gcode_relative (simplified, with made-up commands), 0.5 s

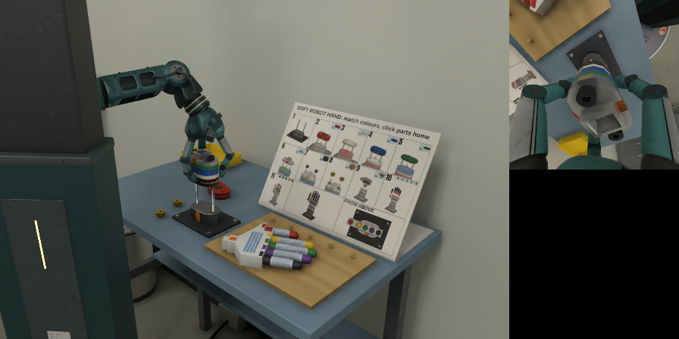R 205 -235 139, 0 0 -100, 18 98 0, 61, tips 0 -37 152, 37 21 153, -32 18 152. Base. Camera -882 -451 590, 92 8 -38, 8 -100 -1

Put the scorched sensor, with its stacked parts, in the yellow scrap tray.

G91 G1 X-0.8 Y0.7 Z19.1 A0.0 B0.0 C0.0 S45.5
